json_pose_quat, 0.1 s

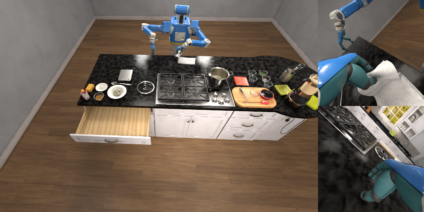R 545 -390 1056, 0 0 -100, 100 -1 0, 50, tips 15 14 124, 21 79 125, 4 79 125. L 508 -24 1027, 0 -5 -100, 11 99 -5, 5, tips 16 -39 122, 21 -58 124, 4 -59 124. Base. Camera 2473 -220 2349, -61 -3 -79, -4 100 -1
{"right": {"position": [0.545, -0.390, 1.056], "rotation": [0.001, 0.711, 0.703, 0.000], "gripper": 0.050, "thumb": [0.015, 0.014, 0.124], "index": [0.021, 0.079, 0.125], "middle": [0.004, 0.079, 0.125]}, "left": {"position": [0.508, -0.024, 1.027], "rotation": [0.002, 0.055, 0.998, -0.025], "gripper": 0.005, "thumb": [0.016, -0.039, 0.122], "index": [0.021, -0.058, 0.124], "middle": [0.004, -0.059, 0.124]}, "base": [0.000, 0.000, 0.000]}

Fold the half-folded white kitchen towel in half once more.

{"right": {"thumb": [0.015, 0.015, 0.124]}, "left": {"position": [0.514, 0.022, 1.034], "rotation": [-0.001, 0.055, 0.997, -0.053], "gripper": 0.000, "thumb": [0.017, -0.046, 0.120], "index": [0.021, -0.051, 0.122], "middle": [0.004, -0.058, 0.123]}}
